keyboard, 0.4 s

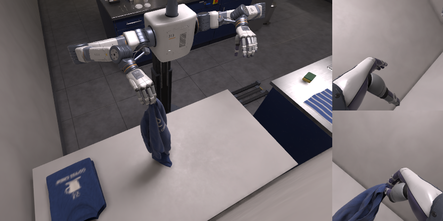R -63 586 481, 26 91 -33, 55 -41 -72, 0, tips 16 47 121, 17 61 126, 4 56 124, -12 52 122, -28 55 109. L 372 562 752, 2 82 -57, -3 57 82, 96, tips 15 12 123, 21 -106 124, 4 -106 125, -13 -107 122, -28 -104 102. Base. Camera 1183, 0 81 59, 100 0 0

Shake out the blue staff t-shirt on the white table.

-
